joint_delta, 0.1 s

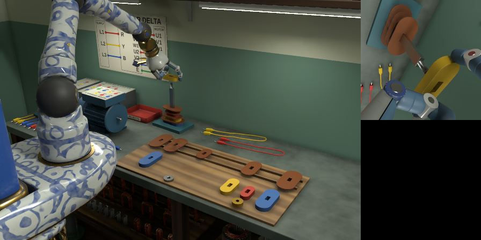R joints -43 41 -43 95 39 27 -11, 665 107 218, 50 -3 -87, 86 -7 50, 74, tips 0 27 98, 45 24 147, -51 25 148. Torso joints 587. Base. Camera -528 -857 693, 73 55 -39, 59 -81 -3

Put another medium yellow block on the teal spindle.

R507506512504506487494485t500500500i485496499m512498500 B500500500
